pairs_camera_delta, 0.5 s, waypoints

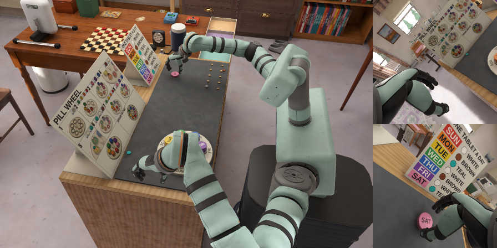R -59 -271 1432, 0 70 72, -88 -35 33, 47, tips 12 9 104, 18 69 105, 4 69 105. L -95 150 791, 0 70 72, 96 21 -20, 45, tips 13 -11 105, 18 -69 106, 3 -68 105. Camera 881, 1 -70 -72

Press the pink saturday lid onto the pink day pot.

R: position x=-1 y=+12 z=+10 rotation rx=-0.1 ry=-0.5 rz=-0.2 grip=-6 thumb thumb_x=+0 thumb_y=+5 thumb_z=+0 index index_x=+0 index_y=-5 index_z=+0 middle middle_x=+0 middle_y=-5 middle_z=+0 | L: position x=+0 y=+0 z=+0 grip=+1 thumb thumb_x=+0 thumb_y=+1 thumb_z=+0 index index_x=+0 index_y=+0 index_z=+0 middle middle_x=+0 middle_y=+0 middle_z=+1
